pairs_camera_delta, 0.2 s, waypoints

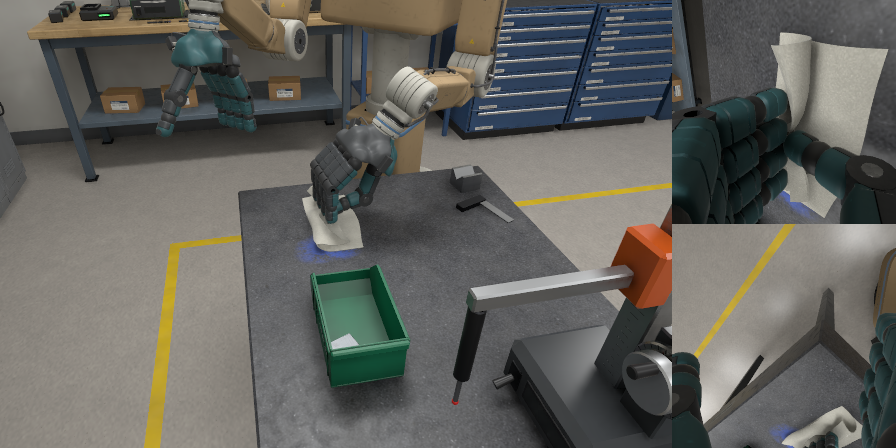R -279 -218 994, -10 92 37, 60 -24 77, 156, tips 0 -96 181, 43 93 184, 14 93 184, -14 93 184, -43 93 184. L -10 -42 958, -57 76 31, 75 34 57, 0, tips 0 14 177, 43 -8 183, 14 -8 183, -14 -8 183, -43 -8 183. Camera 559, 0 -82 -57

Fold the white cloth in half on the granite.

R: position x=+0 y=+0 z=+0 thumb thumb_x=+0 thumb_y=+0 thumb_z=+0 | L: position x=+0 y=-1 z=-1 grip=+29 thumb thumb_x=+0 thumb_y=+18 thumb_z=+4 index index_x=+0 index_y=-16 index_z=+1 middle middle_x=+0 middle_y=-20 middle_z=+1 ring ring_x=+0 ring_y=-20 ring_z=+1 little little_x=+0 little_y=-16 little_z=+1
